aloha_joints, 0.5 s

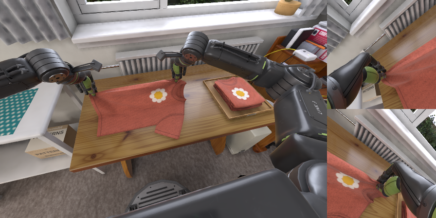R joints 80 47 -72 106 54 -81 58, 550 -191 134, 2 0 -100, 100 -2 2, 0, tips 15 32 124, 21 47 125, 5 48 126, -12 47 122, -28 49 109. L joints 99 46 -97 107 61 -70 67, 543 174 135, 2 0 -100, -100 1 -2, 0, tips 15 -39 125, 22 -52 126, 3 -48 125, -12 -47 122, -28 -49 109. Torso joints 285. Base. Head -14 52. Camera 96 -19 507, 60 -15 -78, -25 -97 0
[1.729, 0.805, -1.692, 1.870, 1.066, -1.227, 1.168, 0.00, 0.015, -0.039, 0.125, 0.022, -0.052, 0.126, 0.003, -0.048, 0.125, -0.012, -0.047, 0.122, -0.028, -0.049, 0.109, 1.397, 0.812, -1.262, 1.848, 0.934, -1.419, 1.018, 0.00, 0.015, 0.032, 0.124, 0.021, 0.047, 0.125, 0.005, 0.048, 0.126, -0.012, 0.047, 0.122, -0.028, 0.049, 0.109, 0.285, 0.000, 0.000, 0.000, -0.248, 0.900]

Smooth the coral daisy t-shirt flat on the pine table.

[1.806, 0.857, -1.676, 1.998, 1.118, -1.310, 1.204, 0.00, 0.021, -0.083, 0.099, 0.018, -0.024, 0.112, 0.005, -0.036, 0.118, -0.012, -0.047, 0.122, -0.027, -0.049, 0.109, 1.441, 0.860, -1.226, 1.974, 0.996, -1.512, 1.063, 0.00, 0.020, 0.072, 0.102, 0.018, 0.025, 0.112, 0.005, 0.035, 0.118, -0.012, 0.047, 0.122, -0.028, 0.049, 0.109, 0.286, 0.000, 0.000, 0.000, -0.249, 0.900]
